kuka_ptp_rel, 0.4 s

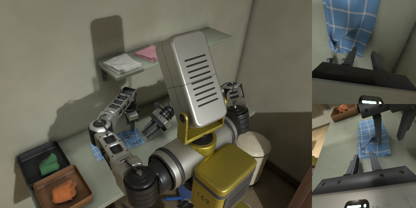R joints 68 56 -94 100 140 -34 99, 438 -94 32, 11 87 -49, 99 -13 -1, 32. L joints 84 -4 -92 55 83 -82 -45, 524 -61 44, 8 -3 -100, 96 -25 8, 44. Torso joints 322. Base. Camera -303 468 917, 61 -52 -60, -65 -76 0

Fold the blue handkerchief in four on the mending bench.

R: PTP_REL {A1 0.07, A2 -4.15, A3 -1.40, A4 -0.91, A5 -2.46, A6 2.81, A7 2.40}
R: GRIP(28.7)
